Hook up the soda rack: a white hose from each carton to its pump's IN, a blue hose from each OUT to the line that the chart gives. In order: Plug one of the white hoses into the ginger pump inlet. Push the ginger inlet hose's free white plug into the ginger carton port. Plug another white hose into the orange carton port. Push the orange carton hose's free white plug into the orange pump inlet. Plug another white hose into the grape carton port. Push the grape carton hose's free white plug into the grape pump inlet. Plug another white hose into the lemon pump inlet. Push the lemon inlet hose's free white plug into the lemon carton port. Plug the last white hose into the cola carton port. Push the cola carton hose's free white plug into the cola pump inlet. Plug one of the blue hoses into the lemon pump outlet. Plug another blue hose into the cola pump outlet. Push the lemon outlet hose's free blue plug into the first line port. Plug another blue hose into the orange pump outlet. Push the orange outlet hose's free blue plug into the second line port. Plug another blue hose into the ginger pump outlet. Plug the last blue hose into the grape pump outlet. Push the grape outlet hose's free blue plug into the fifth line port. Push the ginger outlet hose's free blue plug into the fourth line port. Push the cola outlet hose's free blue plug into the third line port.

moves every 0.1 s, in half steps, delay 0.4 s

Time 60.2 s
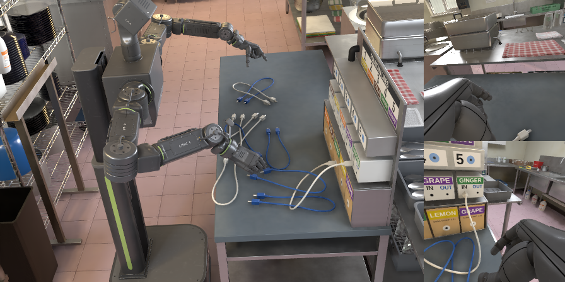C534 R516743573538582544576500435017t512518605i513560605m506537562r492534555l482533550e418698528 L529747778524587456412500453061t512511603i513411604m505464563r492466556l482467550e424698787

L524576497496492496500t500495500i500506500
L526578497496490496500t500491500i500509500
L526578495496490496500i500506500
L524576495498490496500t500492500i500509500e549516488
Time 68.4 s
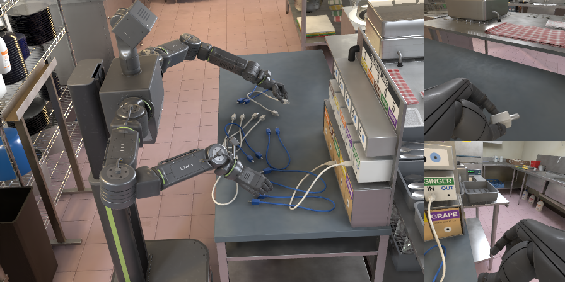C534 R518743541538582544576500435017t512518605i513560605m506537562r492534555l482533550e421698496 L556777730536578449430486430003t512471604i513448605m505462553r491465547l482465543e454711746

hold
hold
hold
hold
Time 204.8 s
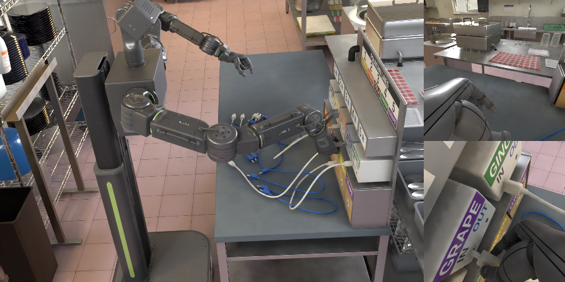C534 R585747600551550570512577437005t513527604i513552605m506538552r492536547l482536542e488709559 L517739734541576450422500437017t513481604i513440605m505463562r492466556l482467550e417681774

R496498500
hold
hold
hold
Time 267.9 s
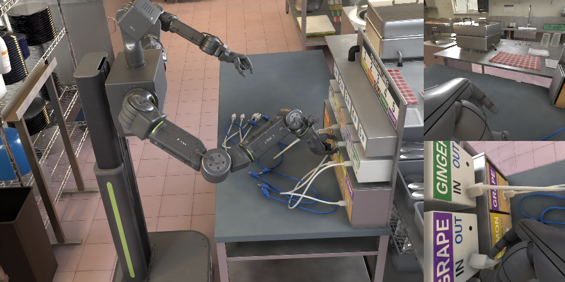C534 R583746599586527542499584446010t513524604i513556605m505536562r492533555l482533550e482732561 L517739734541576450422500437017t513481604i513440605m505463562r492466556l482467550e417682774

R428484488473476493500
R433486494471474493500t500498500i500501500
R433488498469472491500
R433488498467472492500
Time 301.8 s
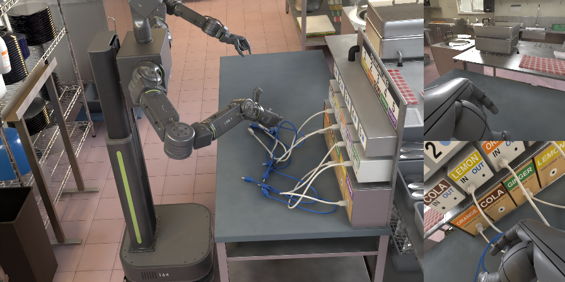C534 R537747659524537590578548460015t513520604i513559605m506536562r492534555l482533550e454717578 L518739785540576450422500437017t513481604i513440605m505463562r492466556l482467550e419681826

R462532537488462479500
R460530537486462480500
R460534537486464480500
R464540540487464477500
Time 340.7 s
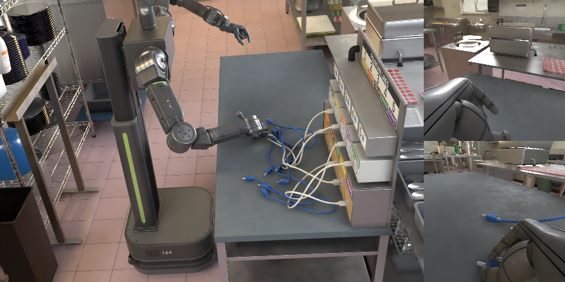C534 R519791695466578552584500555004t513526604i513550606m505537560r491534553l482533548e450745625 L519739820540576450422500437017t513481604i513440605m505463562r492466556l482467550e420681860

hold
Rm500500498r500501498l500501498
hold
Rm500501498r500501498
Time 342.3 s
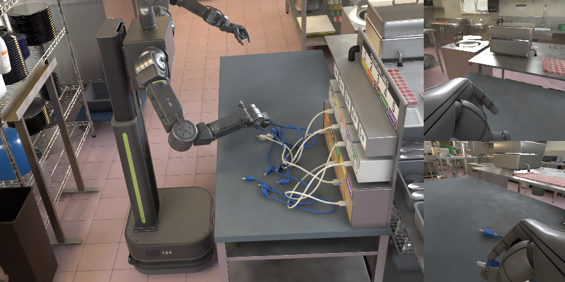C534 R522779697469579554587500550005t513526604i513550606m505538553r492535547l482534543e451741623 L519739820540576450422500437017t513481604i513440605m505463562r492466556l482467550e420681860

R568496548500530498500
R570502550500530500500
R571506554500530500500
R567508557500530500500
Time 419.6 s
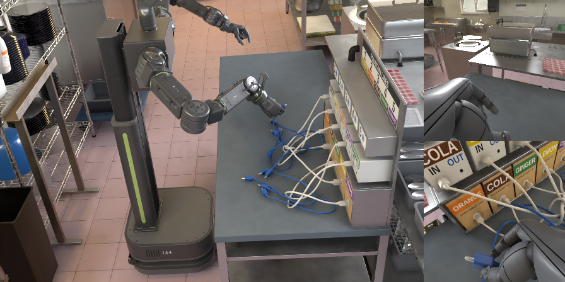C534 R546758686542563565555540426005t512526605i514549606m506538553r491535547l481535543e465720619 L519739820540576449422500437017t513481604i513440605m505463562r492466556l482467550e420682860

R520466399498544504500
R530468394495544505500
R540470395493542505500
R551474401491538505500e525486511
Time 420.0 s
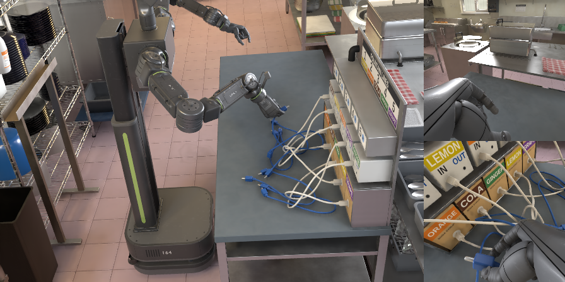C534 R546753673553562557534546418005t512526604i514549606m506538553r491535547l481535543e461716616 L519739820540576450422500437017t513481604i513440605m505463562r492466556l482467550e420682860

R567480418491534507500e545482525
R583484436491528507500e565474537
R597488454491522507500e581468553
R605492468491516507500
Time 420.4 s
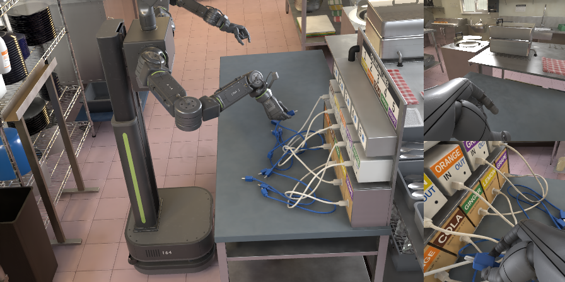C534 R552748656563565542513544411005t511526604i514549606m506538553r491535547l481535543e460714614 L519739819540576450422500437017t513481604i513440605m505463562r492466556l482467550e420682860

R602496478493512505500
R593502487494508503500
R574504493t507530487r500501499
R552502498
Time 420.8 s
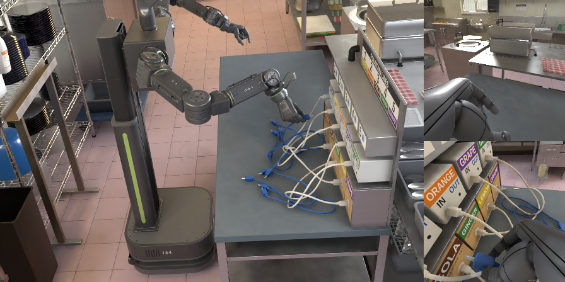C534 R565746645566570529498541409005t511526604i514549606m506538553r491535547l481535543e468711619 L519739819540576450422500437017t513481604i513440605m505463562r492466556l482467550e420682860

R530500500
hold
hold
hold
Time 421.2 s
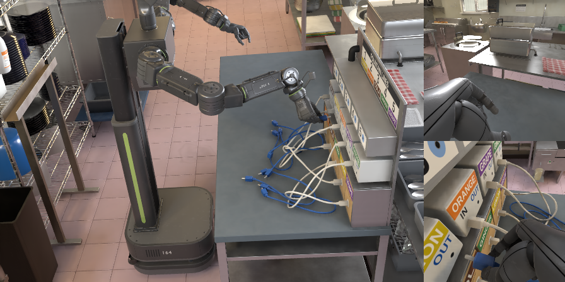C534 R580747643565572525493538408005t512526605i514549606m506538553r491536547l481535542e480709630 L519739820540576450422500437017t513481604i513440605m505463562r492466556l482467550e420682860

Rt502530487
hold
hold
hold
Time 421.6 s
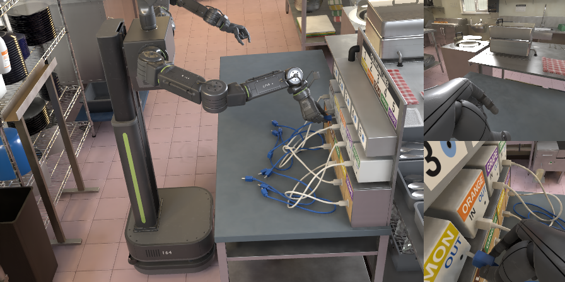C534 R582747643565572524493538408005t515526605i513549606m506538553r491536547l481535542e483709633 L519739820540576450422500437017t513481604i513440605m505463562r492466556l482467550e420682860

hold
R498500500501494506500
R500500500499488512500
R500500500500484516500
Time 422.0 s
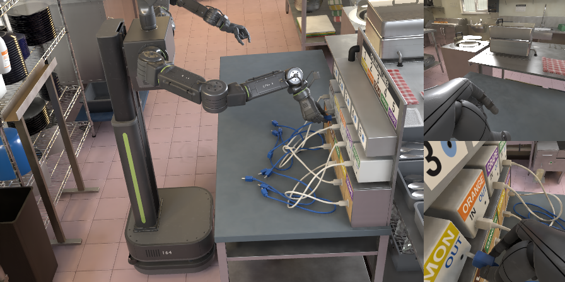C534 R583747643565572524493538408005t514526605i513549606m506538553r491536547l481535542e483709633 L519739820540576450422500437017t513481604i513440605m505463562r492466556l482467550e420682860

R502500500500482516500
R500498500501488512500
hold
hold
hold
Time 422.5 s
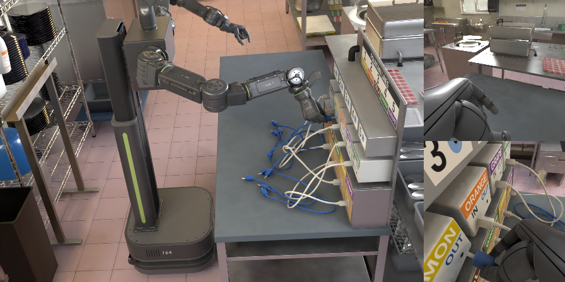C534 R583747643561575527496537407005t514526605i513549606m506538553r491536547l481535542e484709634 L519739820540576450422500437017t513481604i513440605m505463562r492466556l482467550e420682860

hold
R498500500
R498504500t502530487
R500506500
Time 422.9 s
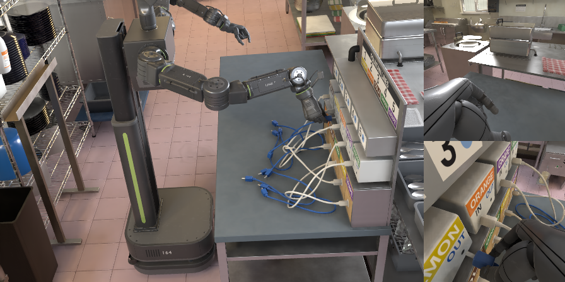C534 R583747643555578531498538407005t514526605i513549606m506538553r491536547l481535542e485708635 L519739820540576450422500437017t513481604i513440605m505463562r492466556l482467550e420682860

R502506498
R502504498
R504502498
R504500500
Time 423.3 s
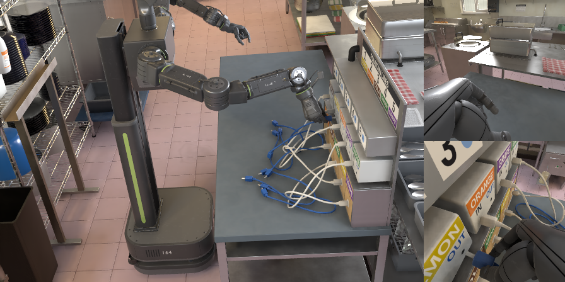C534 R583747643555578531498538407005t514526605i513549606m506538553r491536547l481535542e485708635 L519739820540576450422500437017t513481604i513440605m505463562r492466556l482467550e420682860

R506498499
R504498500
R504498500
R504498500
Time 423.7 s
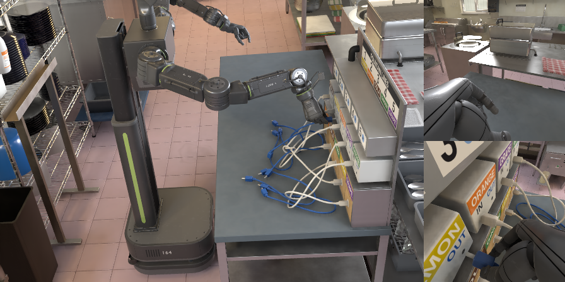C534 R583748643555578531498538407005t513526605i513549606m506538553r491536547l481535542e485708636 L519739820540576450422500437017t513481604i513440605m505463562r492466556l482467550e420682860

R506500501
R498500500
hold
hold
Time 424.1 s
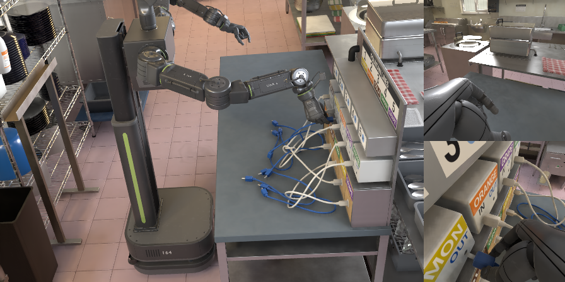C534 R584748643555578531498538407005t512526605i513549606m506538553r491536547l481535542e486708637 L519739820540576450422500437017t513481604i513440605m505463562r492466556l482467550e420682860

hold
hold
hold
hold
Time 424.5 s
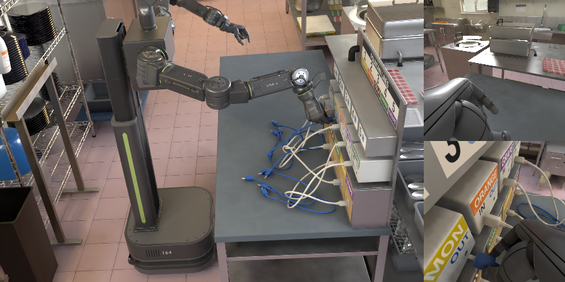C534 R585748643555578531498538407005t511526605i513549606m506538553r491536547l481535542e486708638 L519739819540576450422500437017t513481604i513440605m505463562r492466556l482467550e420682860

hold
hold
hold
hold
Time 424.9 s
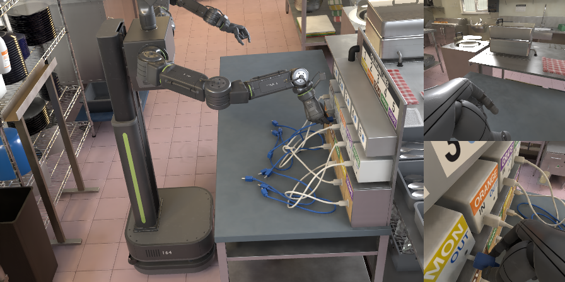C534 R585749643555578531498538407005t511526605i513549606m506538553r491536547l481535542e486708637 L519739820540576450422500437017t513481604i513440605m505463562r492466556l482467550e420682860

hold
hold
hold
hold
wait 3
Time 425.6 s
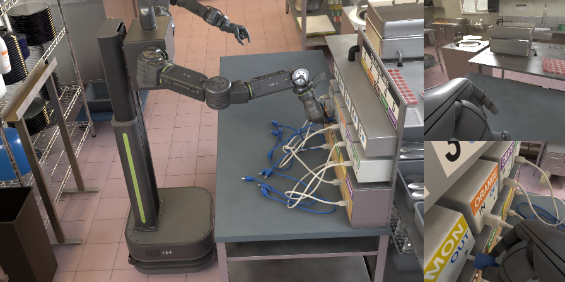C534 R585749643555578531498538407005t511526605i513549606m506538553r491536547l481535542e486708637 L519739820540576450422500437017t513481604i513440605m505463562r492466556l482467550e420682860

hold
hold
R496496498
R496494498
R494492497t506530487
R494492497
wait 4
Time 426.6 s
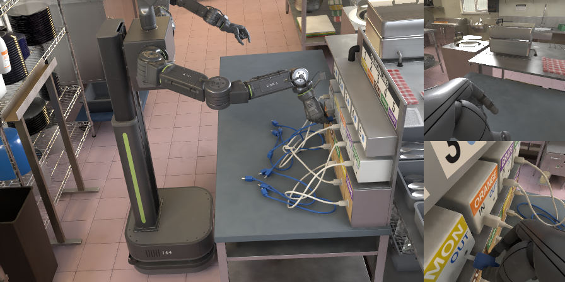C534 R584748643555578531498538407005t511526605i514549606m506538553r491536547l481535542e486708637 L519739820540576450422500437017t513481604i513440605m505463562r492466556l482467550e420682860

hold
hold
hold
R500500498
R500502496
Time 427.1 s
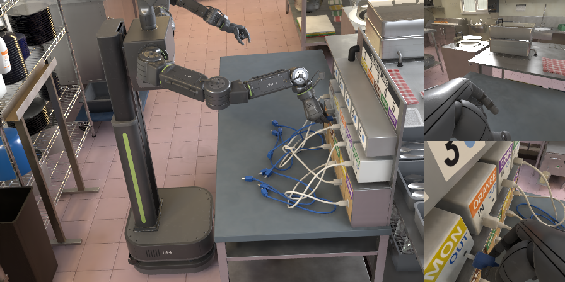C534 R584747643555578531498538407005t512526605i514549606m506538553r491536547l481535542e485708637 L519739820540576450422500437017t513481604i513440605m505463562r492466556l482467550e420682860

R502502496
R502500498
R504500500
R504498502
R506498501
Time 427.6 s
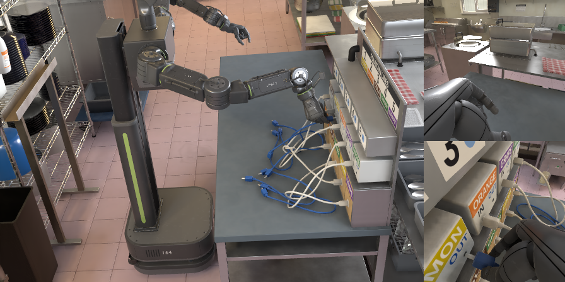C534 R584748643555578531498538407005t512526605i514549606m506538553r491536547l481535542e486708637 L519739820540576450422500437017t513481604i513440605m505463562r492466556l482467550e420682860

hold
hold
R498498498
hold
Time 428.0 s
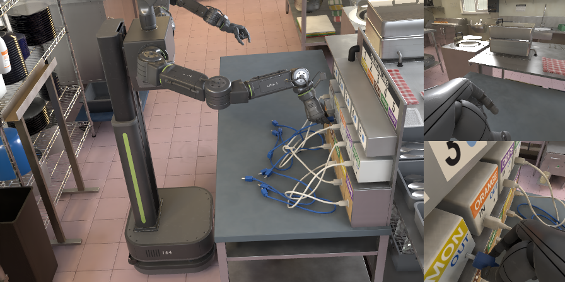C534 R585748643555578531498538407005t512526605i514549606m506538553r491536547l481535542e486708638 L519739820540576450422500437017t513481604i513440605m505463562r492466556l482467550e420682860

hold
hold
hold
hold
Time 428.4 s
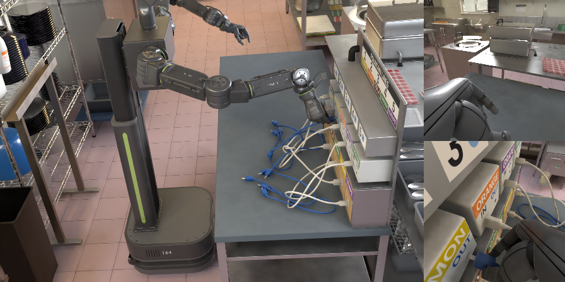C534 R585748643555578531498538407005t511526605i513549606m506538553r491536547l481535542e487708638 L519739819540576450422500437017t513481604i513440605m505463562r492466556l482467550e420682860

R498496500500502496500
R496494500499502490500
R496492502500504486500t507530487
R496490502500506486500
R496490500500506486500
R496490500500506484500
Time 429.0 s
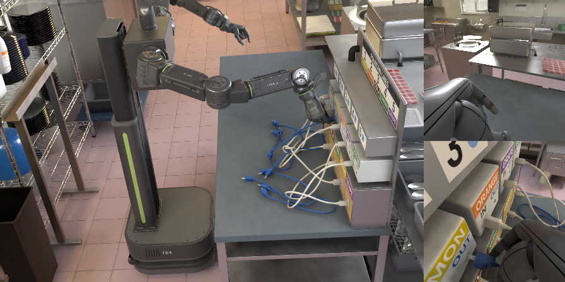C534 R585748643556577530498538407005t511526605i513549606m506538553r491536547l481535542e486708638 L519739820540576450422500437017t513481604i513440605m505463562r492466556l482467550e420682860

R498494500500506484500
R498496500500506484500
R498496498500506484500
R498496500500506484500
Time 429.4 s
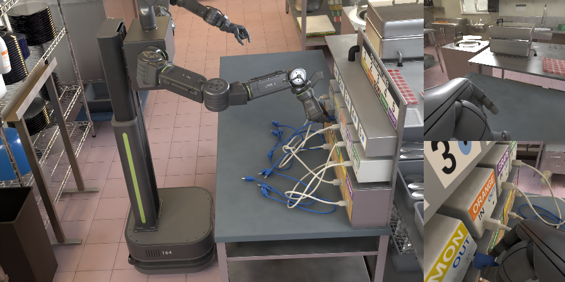C534 R585747643562573528498538407005t513526605i513549606m506538553r491536547l481535542e484709635 L519739820540576450422500437017t513481604i513440605m505463562r492466556l482467550e420682860

hold
R500498500
R500498498
hold
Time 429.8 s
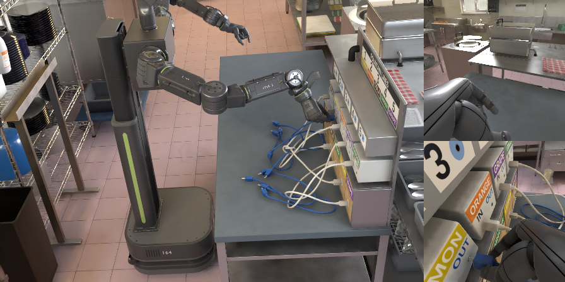C534 R585746643569567526498538407005t513526605i513549606m506538553r491536547l481535542e483710633 L519739820540576450422500437017t513481604i513440605m505463562r492466556l482467550e420682860

hold
hold
R500496500
R502496502
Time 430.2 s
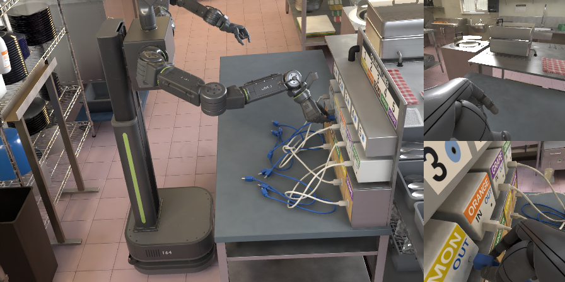C534 R585746643572565525499538407005t513526605i513549606m506538553r491536547l481535542e482711632 L519739820540576450422500437017t513481604i513440605m505463562r492466556l482467550e420682860

R506496503
R508494503
R510494503500500498500
R508494503t504529487
R506494503
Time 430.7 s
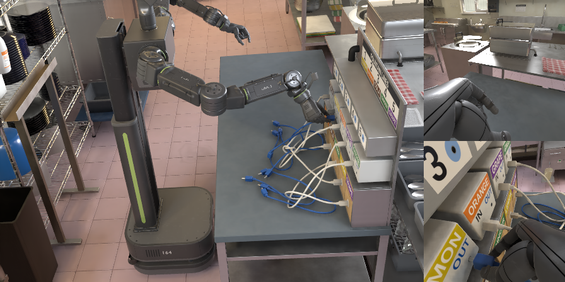C534 R585747643572565525498538407005t513526605i513549606m506538553r491536547l481535542e482711632 L519739820540576450422500437017t513481604i513440605m505463562r492466556l482467550e420682860

hold
hold
hold
hold
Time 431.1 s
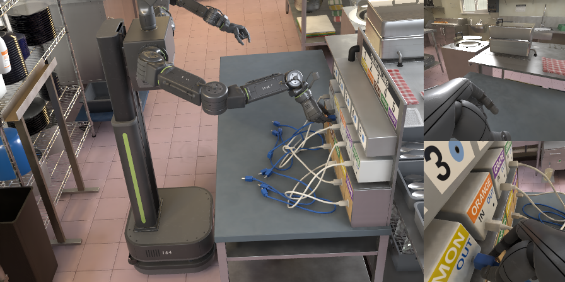C534 R586746643572565525498537407005t513526605i513549606m506538553r491536547l481535542e483711634 L519739819540576450422500437017t513481604i513440605m505463562r492466556l482467550e420682860

hold
hold
R507496505
R509496505
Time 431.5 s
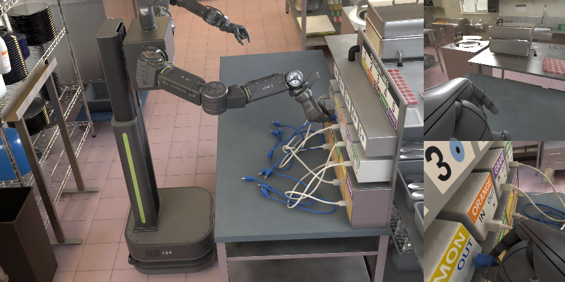C534 R587746643572565525498537407005t512526605i513550606m506538553r491536547l481535542e483711634 L519739819540576450422500437017t513481604i513440605m505463562r492466556l482467550e420682860

R511496507
R511494507
R511496507
hold
hold
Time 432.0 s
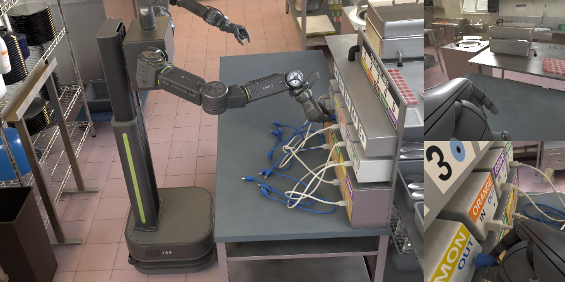C534 R587746643572565525498537407005t512527605i513550606m506538553r491536547l481535542e483711634 L519738819541576450422500437017t513481604i513440605m505463562r492466556l482467550e420682860

hold
R511496507
R515498508
hold
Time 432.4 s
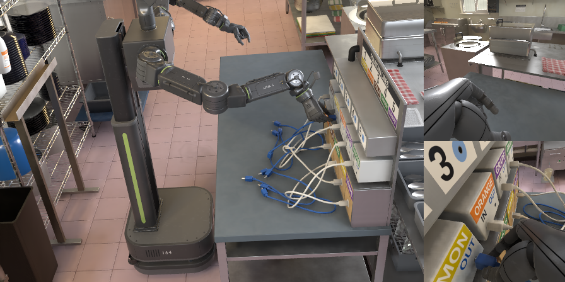C534 R587746643572565525498537407004t511527604i513550606m506538553r491536547l481535542e484711635 L519738819541576450422500437017t513481604i513440605m505463562r492466556l482467550e420682860

hold
hold
hold
R505498505
R500500504
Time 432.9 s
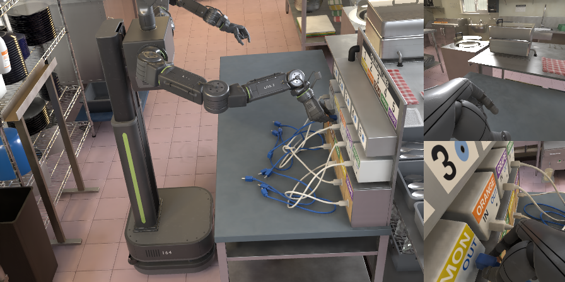C534 R588746643572565525498537407004t511527604i513550606m506538553r491536547l481535542e485711636 L519738819541576450422500437017t513481604i513440605m505463562r492466556l482467550e420682860

R496500502
R494500501
R494500501
hold
hold
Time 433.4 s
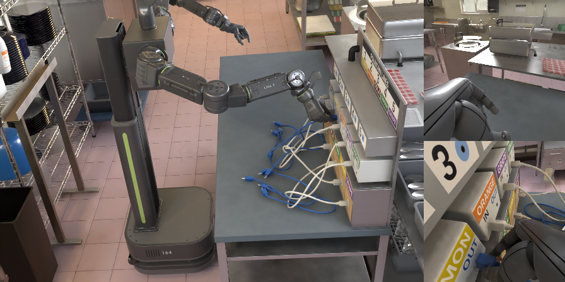C534 R588746643572565525498537407004t511527604i513550606m506538553r491536547l481535542e485711636 L519738819541576450422500437017t513481604i513440605m505463562r492466556l482467550e420682860

hold
R496496500
hold
R494496499
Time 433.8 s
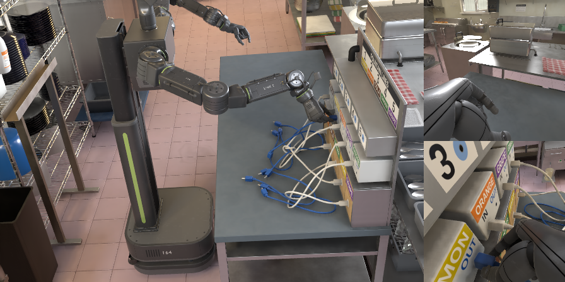C534 R588747643572565525498537407004t512527604i513550606m506538553r491536547l481535542e484712635 L519739820540576450422500437017t513481604i513440605m505463562r492466556l482467550e420682860

R492494499
hold
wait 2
R496496500
hold
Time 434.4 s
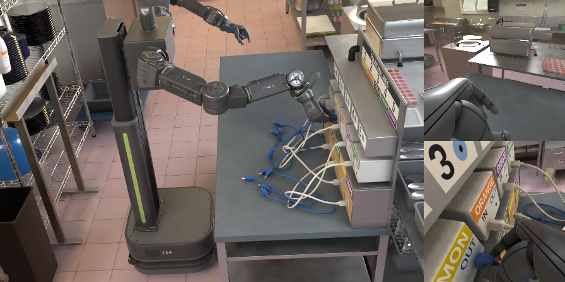C534 R588746643572565525499537407004t513527605i513550606m506538553r491536547l481535542e483712634 L519739820540576450422500437017t513481604i513440605m505463562r492466556l482467550e420682860

hold
hold
Rt503525490i505473487
R492496499t501511497i501488496
R490496497t500499500i500501500
